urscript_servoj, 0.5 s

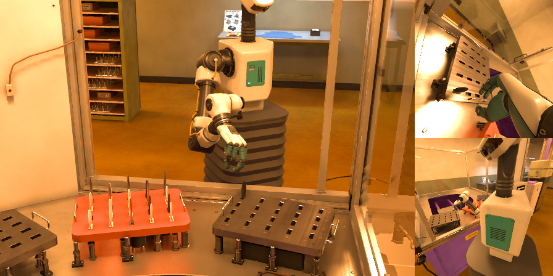R joints 26 18 115 18 -96 -18, 521 -316 208, 16 -25 -95, 93 36 6, 26, tips 15 26 125, 24 67 126, 6 68 125, -10 40 66, -21 40 59. Torso joints 460. Base. Camera 1909 -967 879, -87 35 -35, 37 93 0
servoj([0.4467, 0.3196, 2.0102, 0.3165, -1.6743, -0.3178])
rq_move(185)
set_thumb([0.015, 0.026, 0.125])
set_index([0.024, 0.067, 0.126])
set_middle([0.006, 0.068, 0.125])
set_ring([-0.010, 0.040, 0.066])
set_little([-0.021, 0.040, 0.059])
set_torso([0.460])
set_base([0.000, 0.000, 0.0000])

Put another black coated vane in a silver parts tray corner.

servoj([0.4365, 0.3453, 2.0136, 0.3416, -1.6626, -0.3035])
rq_move(184)
set_base([0.018, 0.027, -0.0920])
